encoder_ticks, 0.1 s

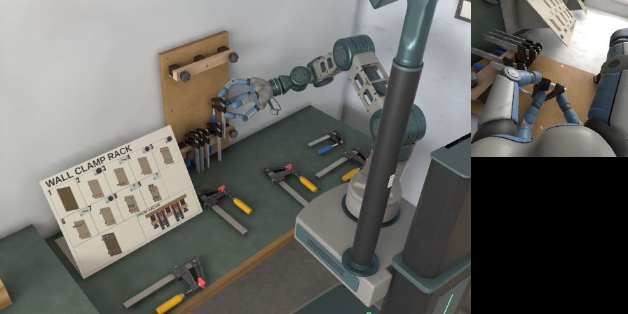R joints 62 -51 57 84 -75 2 -23, 636 88 260, 31 93 -22, 51 3 86, 48, tips 0 -34 157, 123 0 139, 0 33 157, -23 0 158. Torso joints 551. Base. Camera -533 855 1119, 65 -45 -61, -57 -82 0
2754,1466,2697,3009,1189,2070,1792,48,0,-34,157,123,0,139,0,33,157,-23,0,158,551,0,0,2048

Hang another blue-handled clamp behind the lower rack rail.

2753,1468,2706,3007,1189,2068,1784,33,0,-14,149,123,0,139,0,1,141,-21,0,157,551,0,0,2048
